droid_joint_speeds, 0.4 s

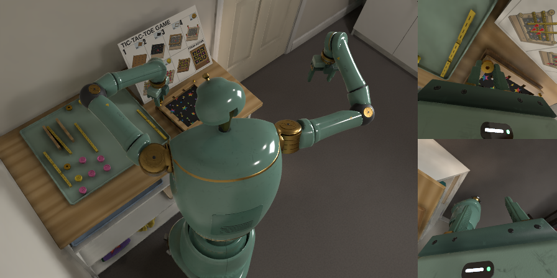R joints 82 88 -39 103 -154 159 -44, 405 -510 203, 0 0 -100, -17 -99 0, 75. L joints 125 38 -112 107 129 -91 144, 513 171 75, 0 0 -100, 79 -61 0, 26. Torso joints 192. Base. Camera -499 257 1386, 50 -17 -85, -23 -97 5

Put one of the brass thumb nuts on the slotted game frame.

[0.00, 0.00, 0.00, 0.00, 0.00, 0.00, 0.00, 0.32, -0.02, -0.01, 0.00, -0.01, -0.03, 0.02, 0.00, 0.80, 0.000, 0.000, 0.000, 0.000]
